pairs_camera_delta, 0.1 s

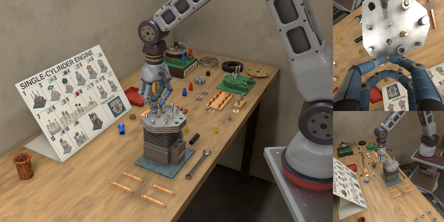R -39 -30 1161, -1 85 52, -83 28 -48, 7, tips 18 -13 143, 18 10 143, -18 5 140, -18 -5 141. Base. Camera 761, 0 -86 -52

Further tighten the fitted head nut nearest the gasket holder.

position x=+0 y=-1 z=+0 rotation rx=+0.0 ry=-0.2 rz=-0.1 grip=+15 thumb thumb_x=+0 thumb_y=-9 thumb_z=+3 index index_x=+0 index_y=+8 index_z=+4 middle middle_x=+0 middle_y=+8 middle_z=+6 ring ring_x=+0 ring_y=-7 ring_z=+6 | base forward=+0 left=+0 turn_left=+0.0
